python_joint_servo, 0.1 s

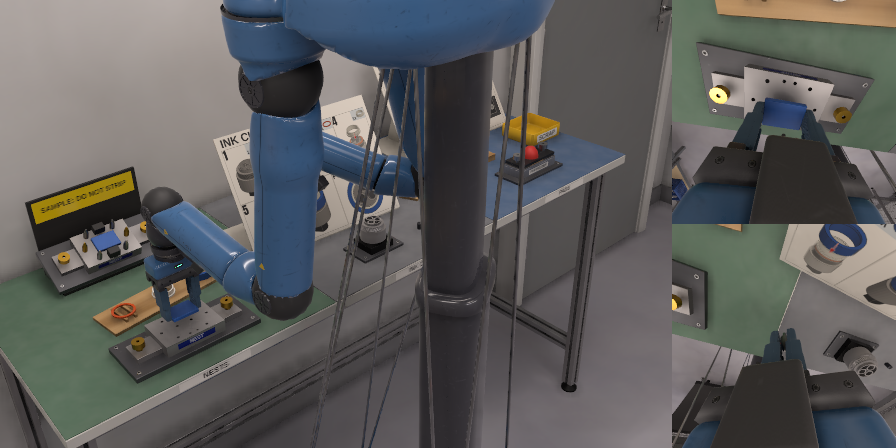R joints -6 -22 132 0 -110 5, 290 -195 117, 0 0 -100, 1 -100 0, 10. L joints -22 0 104 0 -105 -8, 409 80 77, 0 0 -100, -50 -86 0, 55. Torso joints 834. Base. Camera -364 1127 968, 33 -80 -50, -93 -36 -5
right.servo_j([-0.098, -0.381, 2.300, 0.000, -1.918, 0.093])
right.gripper.move(0.010)
left.servo_j([-0.392, 0.007, 1.820, -0.001, -1.830, -0.136])
left.gripper.move(0.055)
torso.move(0.834)
base.move(0.000, 0.000, 0.000)

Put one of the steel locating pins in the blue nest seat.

right.gripper.move(0.000)
left.servo_j([-0.393, 0.003, 1.806, 0.000, -1.808, -0.134])
left.gripper.move(0.045)
